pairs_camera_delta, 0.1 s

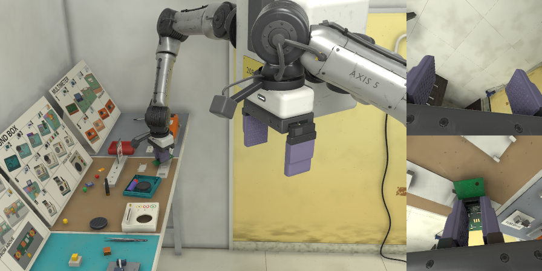R -152 77 1756, 3 83 56, -65 -41 64, 19. L 105 21 694, 2 91 42, -46 -37 81, 94. Base. Camera 847, -2 -91 -42

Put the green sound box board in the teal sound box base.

R: position x=-15 y=+9 z=-40 rotation rx=-2.1 ry=+13.7 rz=+8.7 grip=-9 | L: position x=+0 y=+0 z=+0 | base forward=+0 left=+0 turn_left=+0.0
